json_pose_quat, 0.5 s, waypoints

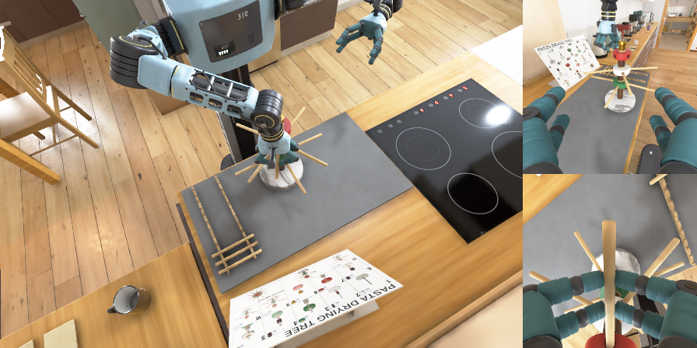R 518 -60 265, 4 6 -100, -50 -86 -8, 5, tips 19 -11 108, 19 10 108, -19 10 108, -19 -10 108. L 321 333 347, 41 -87 -27, -91 -42 -4, 100, tips 19 58 131, 19 -58 131, -19 -58 131, -19 58 131. Base. Camera 886 -229 939, -46 14 -88, 44 89 -9
{"right": {"position": [0.518, -0.060, 0.265], "rotation": [0.036, -0.965, 0.258, -0.013], "gripper": 0.005, "thumb": [0.019, -0.011, 0.108], "index": [0.019, 0.010, 0.108], "middle": [-0.019, 0.010, 0.108], "ring": [-0.019, -0.010, 0.108]}, "left": {"position": [0.321, 0.333, 0.347], "rotation": [0.314, 0.664, -0.438, 0.518], "gripper": 0.100, "thumb": [0.019, 0.058, 0.131], "index": [0.019, -0.058, 0.131], "middle": [-0.019, -0.058, 0.131], "ring": [-0.019, 0.058, 0.131]}, "base": [0.000, 0.000, 0.000]}

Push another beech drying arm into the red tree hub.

{"right": {"position": [0.517, -0.059, 0.266], "rotation": [0.036, -0.965, 0.258, -0.012], "gripper": 0.017, "thumb": [0.019, -0.018, 0.108], "index": [0.019, 0.018, 0.108], "middle": [-0.019, 0.018, 0.108], "ring": [-0.019, -0.018, 0.108]}, "left": {"position": [0.320, 0.333, 0.347]}}
